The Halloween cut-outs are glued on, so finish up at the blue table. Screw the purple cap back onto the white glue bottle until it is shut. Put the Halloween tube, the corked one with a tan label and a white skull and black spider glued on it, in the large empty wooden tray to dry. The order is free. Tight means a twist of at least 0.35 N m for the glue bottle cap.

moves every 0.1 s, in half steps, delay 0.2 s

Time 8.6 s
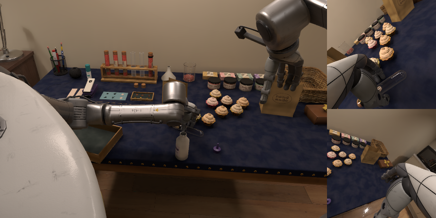C534 R580585394499600500575501566104t509490633i525612635m507613635r489613631e588534293 L530658445500600500452500412038t514477634i525423635m506423635r489422631e430619410

Lt500497500i500505500m500505500r500505500
Lt500497500i500505500m500505500r500505500
Lt500497500i500505500m500505500r500505500
Lt501497500i500505500m500505500r500505500
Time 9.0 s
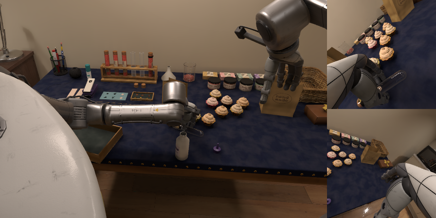C534 R580585394499600500575501566104t509490633i525612635m507613635r489613631e588534293 L530658445500600500452500412029t515474634i525429635m506429635r489428631e430619410

Lt501496500i500505500m500505500r500505500
Lt500498500i500501500m500501500r500505500
Lt501492498i499503498m500501498r500501500
Lt501486496i499506497m500502498r500502499
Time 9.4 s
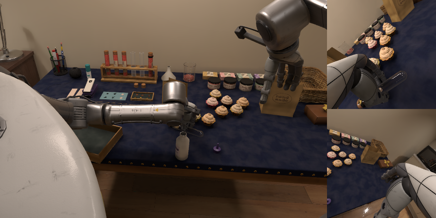C534 R580585394499600500575501566104t509490633i525612635m507613635r489613631e588534293 L530658445500600500452500412022t515472634i525434636m506434636r489434632e430619411

Lt501484496i499507497m500503498r500503499
Lt501485497i499508498m500504499r500503499
L500498496t501486497
Lt501486497
